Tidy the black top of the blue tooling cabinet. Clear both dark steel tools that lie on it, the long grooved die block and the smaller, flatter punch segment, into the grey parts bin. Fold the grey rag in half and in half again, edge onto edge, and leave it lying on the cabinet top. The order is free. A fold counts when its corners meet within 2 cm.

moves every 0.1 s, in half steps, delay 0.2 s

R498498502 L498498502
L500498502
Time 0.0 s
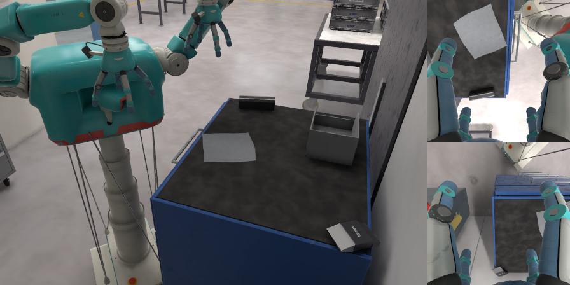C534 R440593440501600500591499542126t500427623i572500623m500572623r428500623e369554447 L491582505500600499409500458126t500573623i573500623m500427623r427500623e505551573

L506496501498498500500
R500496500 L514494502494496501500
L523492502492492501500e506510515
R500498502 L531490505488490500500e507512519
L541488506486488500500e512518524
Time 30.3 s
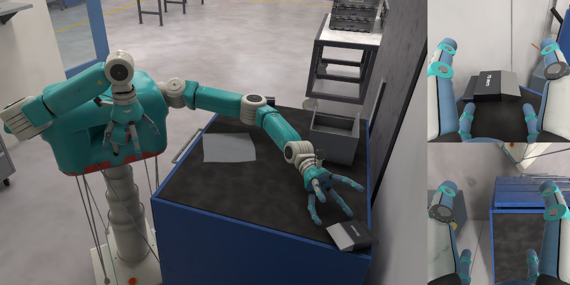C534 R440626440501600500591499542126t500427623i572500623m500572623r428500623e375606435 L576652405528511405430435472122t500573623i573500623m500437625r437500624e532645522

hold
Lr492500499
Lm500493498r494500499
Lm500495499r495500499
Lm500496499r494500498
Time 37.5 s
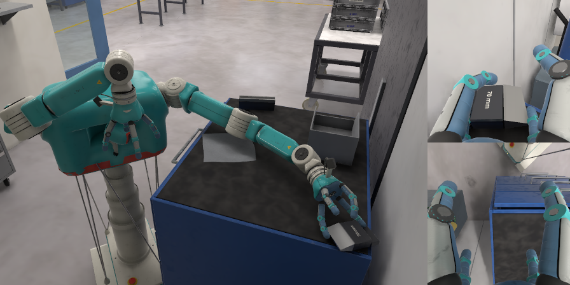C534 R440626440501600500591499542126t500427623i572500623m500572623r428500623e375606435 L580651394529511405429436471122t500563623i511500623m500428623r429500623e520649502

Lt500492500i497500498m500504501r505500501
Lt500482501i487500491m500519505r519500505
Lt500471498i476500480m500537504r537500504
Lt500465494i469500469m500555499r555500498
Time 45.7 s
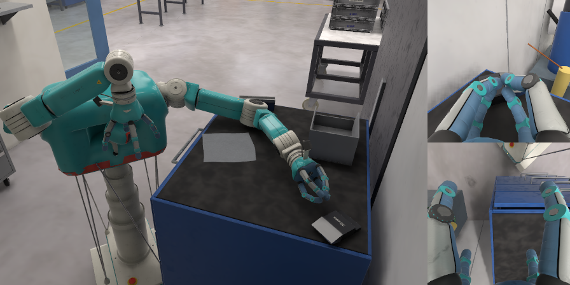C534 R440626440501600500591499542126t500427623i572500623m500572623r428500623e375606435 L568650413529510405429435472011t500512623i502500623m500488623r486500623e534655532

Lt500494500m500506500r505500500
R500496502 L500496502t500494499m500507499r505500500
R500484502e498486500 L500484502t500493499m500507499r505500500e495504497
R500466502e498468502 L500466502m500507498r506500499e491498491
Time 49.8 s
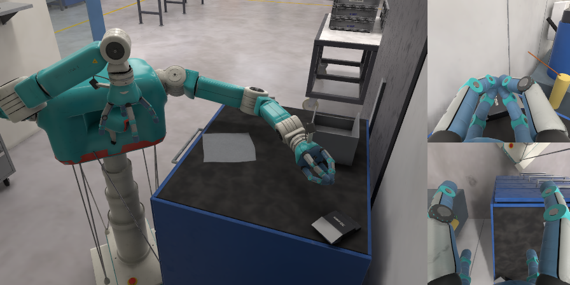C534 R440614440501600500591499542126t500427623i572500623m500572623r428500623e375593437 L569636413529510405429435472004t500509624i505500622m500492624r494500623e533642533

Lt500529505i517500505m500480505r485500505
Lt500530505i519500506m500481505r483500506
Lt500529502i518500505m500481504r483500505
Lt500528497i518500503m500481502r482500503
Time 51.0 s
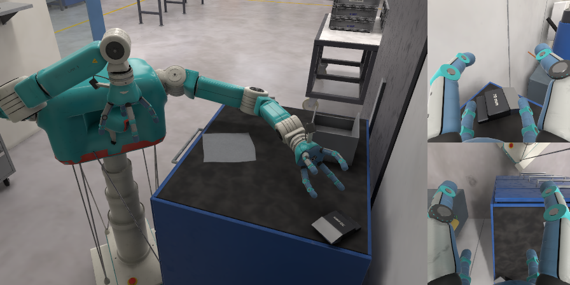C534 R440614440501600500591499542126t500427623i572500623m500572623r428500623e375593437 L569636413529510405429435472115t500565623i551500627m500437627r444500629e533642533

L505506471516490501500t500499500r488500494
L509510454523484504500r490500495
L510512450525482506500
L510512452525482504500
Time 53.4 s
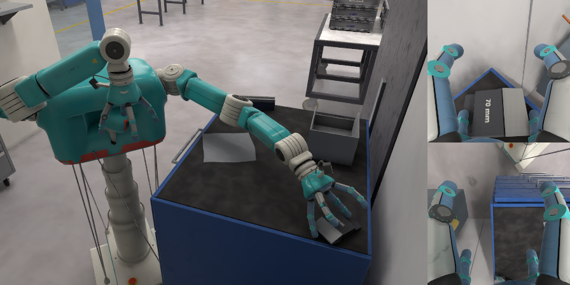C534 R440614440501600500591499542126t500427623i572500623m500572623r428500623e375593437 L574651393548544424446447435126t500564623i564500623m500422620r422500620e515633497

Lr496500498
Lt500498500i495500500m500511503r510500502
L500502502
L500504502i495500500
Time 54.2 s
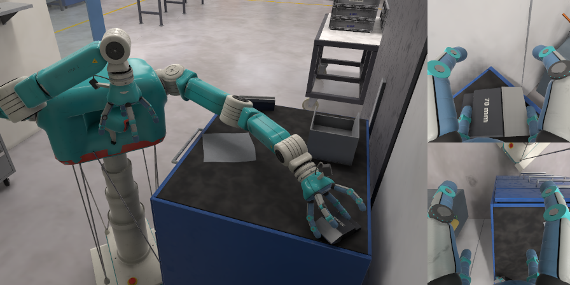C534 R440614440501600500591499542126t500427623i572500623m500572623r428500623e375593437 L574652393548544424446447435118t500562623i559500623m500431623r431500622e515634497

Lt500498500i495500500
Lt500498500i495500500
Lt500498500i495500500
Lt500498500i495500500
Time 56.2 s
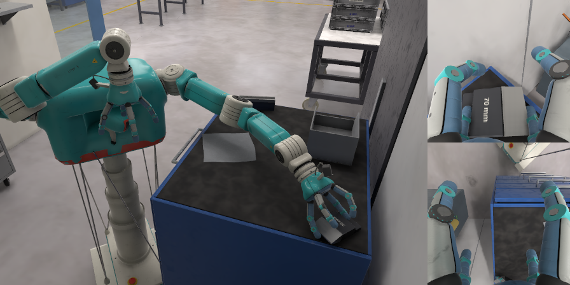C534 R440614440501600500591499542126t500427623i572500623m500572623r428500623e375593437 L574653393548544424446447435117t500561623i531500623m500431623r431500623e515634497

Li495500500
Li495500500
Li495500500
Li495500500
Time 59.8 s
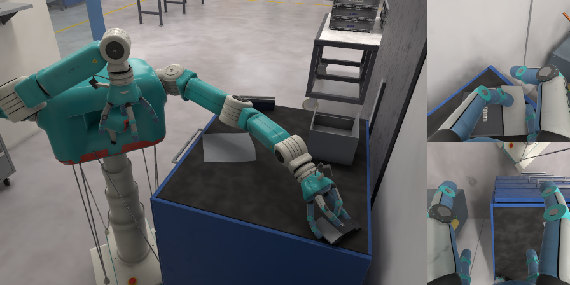C534 R440614440501600500591499542126t500427623i572500623m500572623r428500623e375593437 L574653393548545424446447434082t500529621i484500606m500434624r435500624e515634497

hold
hold
Li500500499
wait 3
Li500500501
hold
hold
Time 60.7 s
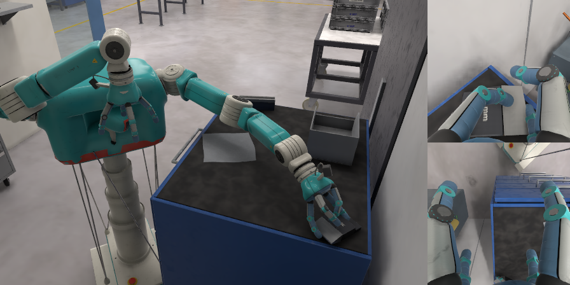C534 R440614440501600500591499542126t500427623i572500623m500572623r428500623e375593437 L574653393548545424446447434082t500529621i484500607m500434624r435500624e515634497

hold
Li500500499
hold
hold
hold
Li500500501
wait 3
Li500500499
hold
hold
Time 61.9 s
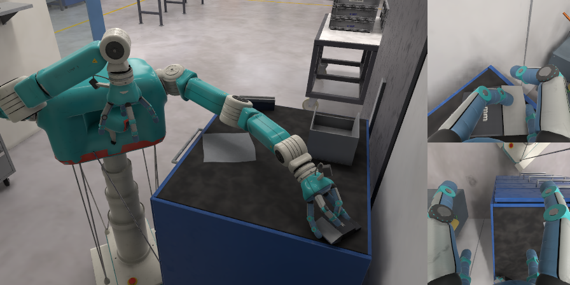C534 R440614440501600500591499542126t500427623i572500623m500572623r428500623e375593437 L574653393548545424446447434082t500529621i484500607m500434624r435500624e515634497

hold
Li500500501
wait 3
Li500500499
hold
L498496502
L499496504502500500500
L497496507506500501500i500500501
L494496511509500503500
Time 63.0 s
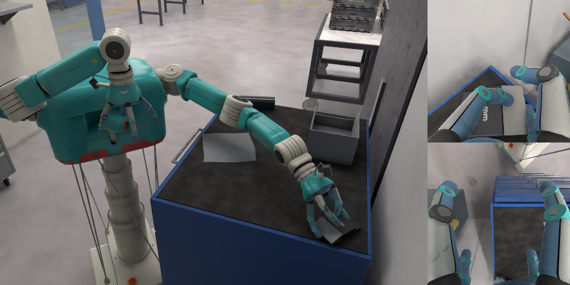C534 R440614440501600500591499542126t500427623i572500623m500572623r428500623e375593437 L574653393548544424446447435082t500529621i484500606m500434624r435500624e515634498

L490496514511498504500
L488496516513498506500
L484496517515498508500i500500499
L483496521518498509500
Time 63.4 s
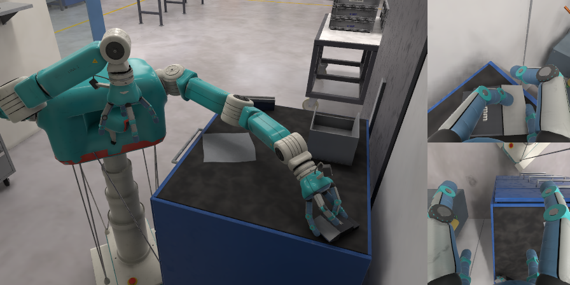C534 R440614440501600500591499542126t500427623i572500623m500572623r428500623e375593437 L573653395547550427448449431082t500529621i484500607m500434624r435500624e515633498

L481498523520496509500
L480498526522496511500
L480498527524496512500i500500501
L478498530524496512500
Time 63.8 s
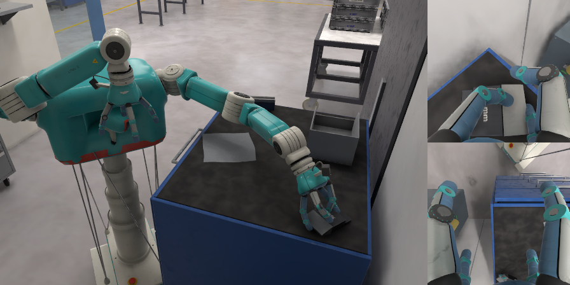C534 R440614440501600500591499542126t500427623i572500623m500572623r428500623e375593437 L570654398545561435452455425082t500529621i484500606m500434624r435500624e516631499

L477498532524496510500
L477500532522496511500
L477500534522496511500i500500499
L475500534524498510500
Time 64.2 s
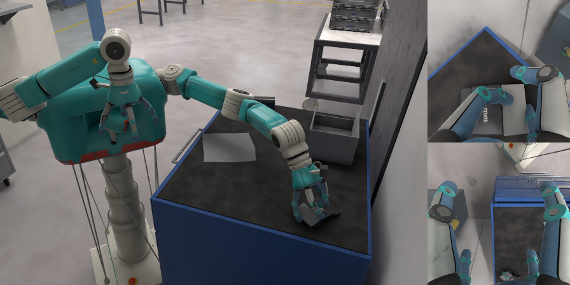C534 R440614440501600500591499542126t500427623i572500623m500572623r428500623e375593437 L566656404540575447458464417082t500529621i484500607m500434623r436500624e515627498

L475500532524498510500
L477500532522496511500
L477500532522496509500i500500501
L478500530519498507500
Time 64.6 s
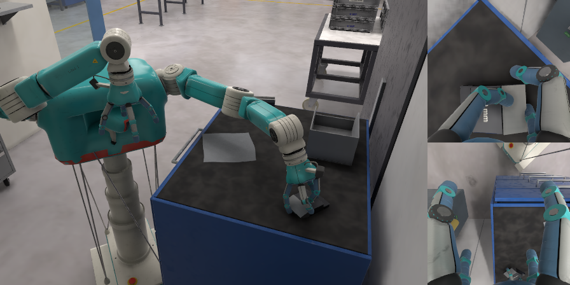C534 R440614440501600500591499542126t500427623i572500623m500572623r428500623e375593437 L561657411535585461463474411082t500529621i484500606m500434623r436500624e515625498

L480500527517498507500
L482498527515498506500
L482496525i500500499
L483494523504500501500
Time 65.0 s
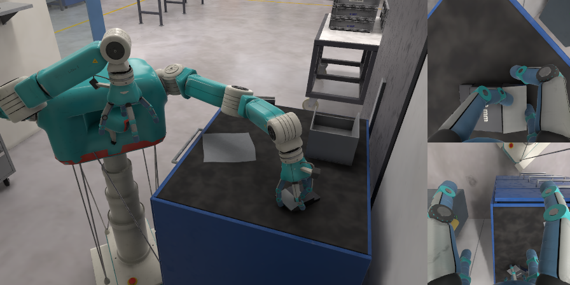C534 R440614440501600500591499542126t500427623i572500623m500572623r428500623e375593437 L557659416529592472466483407082t500529621i484500607m500434624r436500624e515624497

L487494520
L488494516504500499500
L490494512i500500501
L493494509
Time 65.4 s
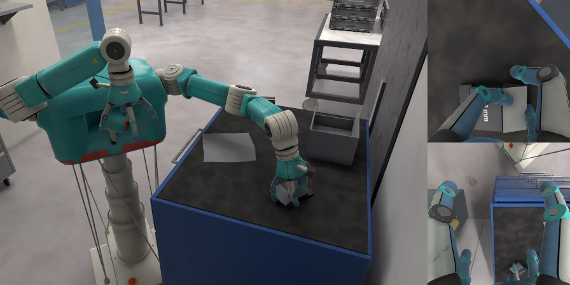C534 R440614440501600500591499542126t500427623i572500623m500572623r428500623e375593437 L554659421528593475467485407081t500529621i484500606m500434624r435500624e519626501

hold
hold
Li500500499
hold
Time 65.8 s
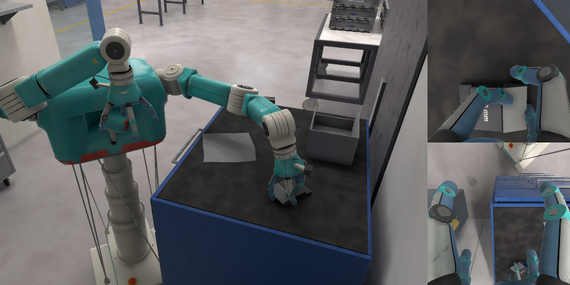C534 R440614440501600500591499542126t500427623i572500623m500572623r428500623e375593437 L553659422527593476467486407081t500529621i484500607m500434624r435500624e520626503

hold
hold
Li500500501
hold
hold
hold
Li500500499
hold
hold
hold
Li500500501
hold
hold
hold
Li500500499
hold
hold
hold
Li500500501
hold
hold
hold
Li500500499
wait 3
Li500500501
hold
hold
Li500500499
hold
L498496502500500500500
Li500500501
hold
hold
Li500500499
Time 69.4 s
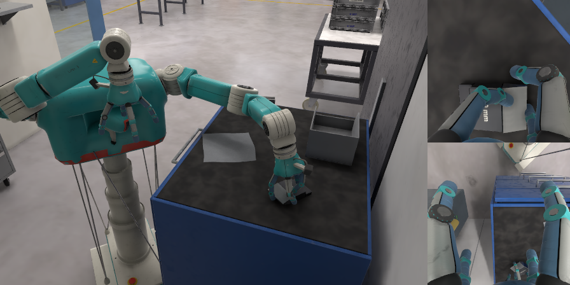C534 R440614440501600500591499542126t500427623i572500623m500572623r428500623e375593437 L553659422527593475467485407081t500529621i484500607m500434624r435500624e520626503

Lt500502501i504500504m500538501r536500501
Lt500517505i533500519m500522504r520500504
Lt500533505i572500521m500501503r500500502
Lt500538501i581500511m500493500r492500499
Li562500499m500494499r492500499
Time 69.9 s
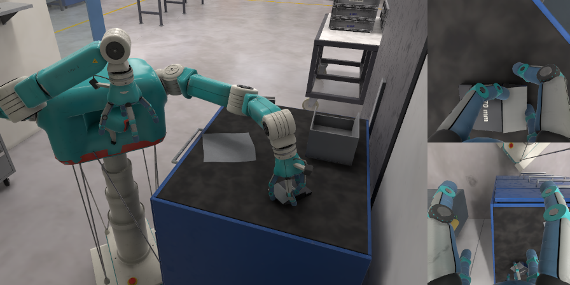C534 R440614440501600500591499542126t500427623i572500623m500572623r428500623e375593437 L553659422527593476467485407092t500538625i498500619m500434624r435500624e520626503

Lt500514496i534500493m500495498r493500498
Li514500495
Lm500499500
Lt500501500m500501500
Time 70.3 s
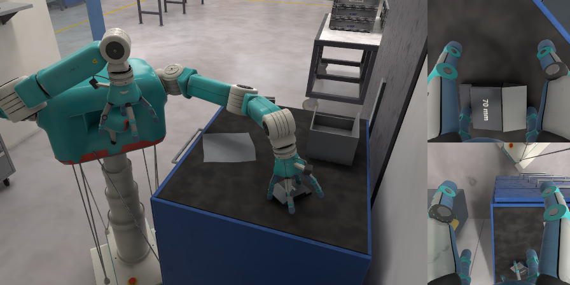C534 R440614440501600500591499542126t500427623i572500623m500572623r428500623e375593437 L553659422527593476467486407126t500571624i570500625m500427623r426500623e520626503

Lr499500499
hold
Lr500500499
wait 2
Lr501500500
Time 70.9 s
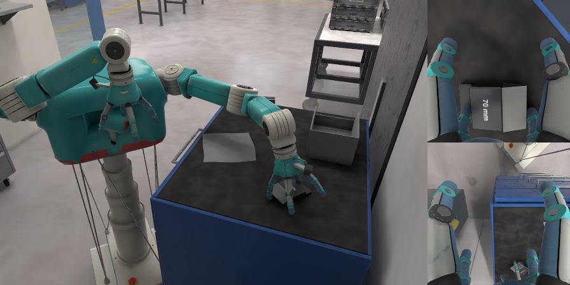C534 R440614440501600500591499542126t500427623i572500623m500572623r428500623e375593437 L553659422527593476467486407126t500573623i573500623m500427623r426500622e520626503

hold
L500496502502500498500r501500501
Lr501500501
L500498502
Lr502500501
hold
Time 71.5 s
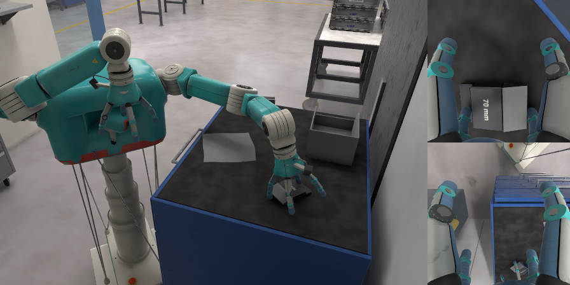C534 R440614440501600500591499542126t500427623i572500623m500572623r428500623e375593437 L553659422528593477467487407126t500573623i573500623m500427623r426500622e519626502

L500496502t500497500i496500500m500504500r505500501
L499472506500500500500t500496501i494500502m500507502r507500503
L498448512503500504500t500486504i478500505m500522505r523500505
L498454527508498513500t500474504i461500504m500539503r540500504
L498480537516494524500t500470502i455500499m500544499r545500499
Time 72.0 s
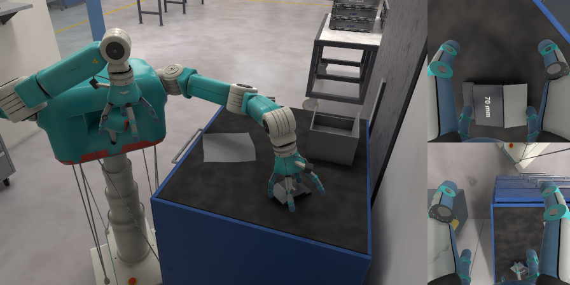C534 R440614440501600500591499542126t500427623i572500623m500572623r428500623e375593437 L553656423528593477467487407124t500569624i568500624m500432624r430500624e519625502

L501498542521494527500t500479499i469500496m500531496r531500496
L498504541521494527500t500520495i530500495m500470496r471500495
L499502529513496516500t500527496
L498498512r463500497
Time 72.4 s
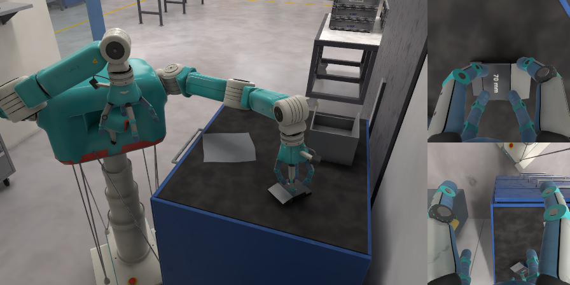C534 R440614440501600500591499542126t500427623i572500623m500572623r428500623e375593437 L553653430512599489472493404053t500540627i526500625m500474625r474500625e517619500

hold
hold
hold
hold
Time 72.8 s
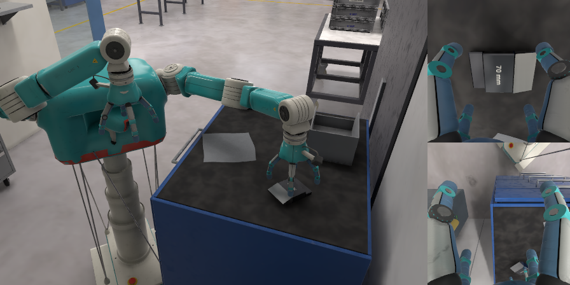C534 R440614440501600500591499542126t500427623i572500623m500572623r428500623e375593437 L553653433507600493473495404120t500567623i567500624m500434624r434500623e515618498

hold
hold
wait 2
L498518500501500504500
L500538498501500506500
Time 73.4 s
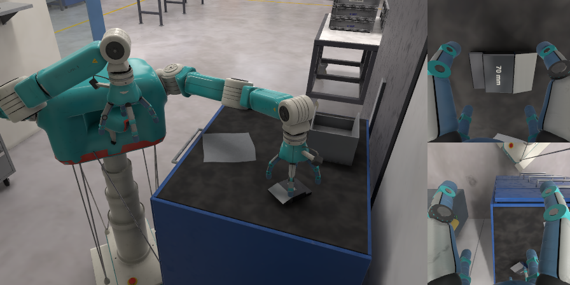C534 R440614440501600500591499542126t500427623i572500623m500572623r428500623e375593437 L553653433507599493473495404122t500568623i568500623m500433623r432500623e515618498

L500544498501498506500
L500534500503500504500
L498520502
hold
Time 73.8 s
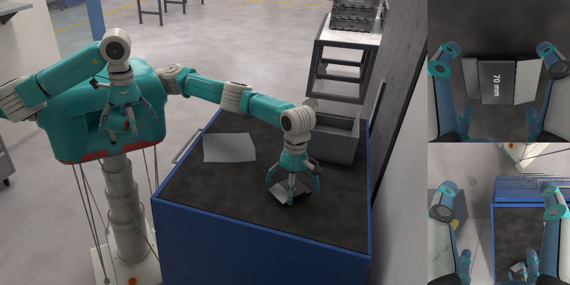C534 R440614440501600500591499542126t500427623i572500623m500572623r428500623e375593437 L553661432504600494474495404122t500568623i568500623m500433623r432500623e514621497

hold
hold
L498498500
L498504500
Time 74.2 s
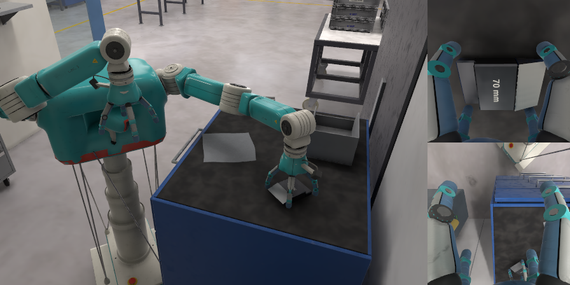C534 R440614440501600500591499542126t500427623i572500623m500572623r428500623e375593437 L553663432503600495473496404122t500568623i568500623m500433623r432500623e513622496

L500508502
L500508502
L498508502
L498496502
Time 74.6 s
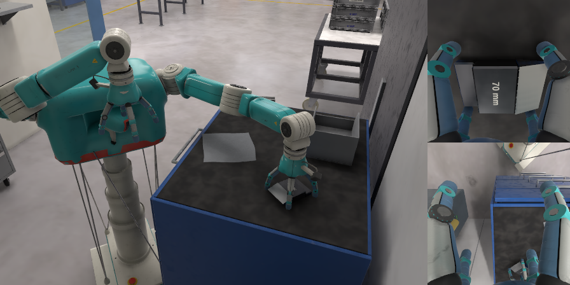C534 R440614440501600500591499542126t500427623i572500623m500572623r428500623e375593437 L553665432503600495473496404122t500568623i568500623m500433623r432500623e514623496

hold
hold
hold
hold
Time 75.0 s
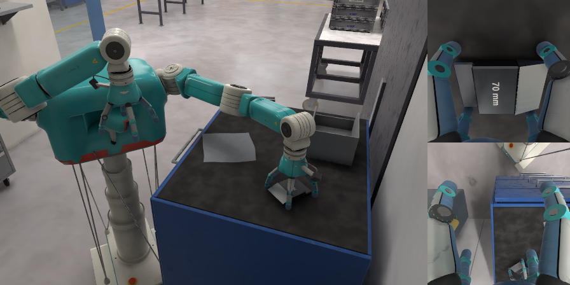C534 R440614440501600500591499542126t500427623i572500623m500572623r428500623e375593437 L553665432503600495473496404122t500568623i568500623m500433623r432500623e514623496

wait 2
L500494502
hold
L498496500
hold
